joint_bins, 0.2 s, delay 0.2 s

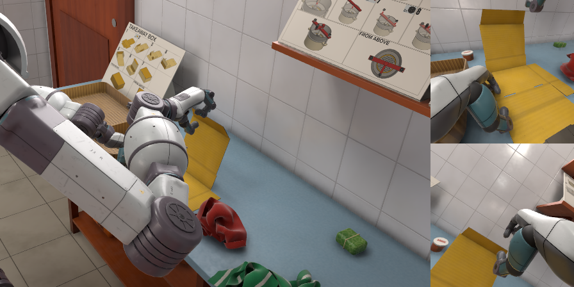R joints 51 49 -60 127 -16 -66 75, 679 -127 230, 64 3 -77, 76 5 64, 25, tips 24 27 133, 25 89 135, 9 54 91. L joints 35 41 -58 116 16 -49 76, 533 -10 0, -2 -51 -86, -100 6 -1, 25, tips 27 -27 132, 25 -89 133, 9 -54 91. Torso joints 536. Base. Camera -148 -1115 893, 58 65 -50, 77 -63 8

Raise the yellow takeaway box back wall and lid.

134 143 122 127 155 158 114 61 128 128 128 128 128 128 128 128 128 129 129 128 130 129 127 128 59 128 129 128 128 128 128 128 128 128 128 128 128 128
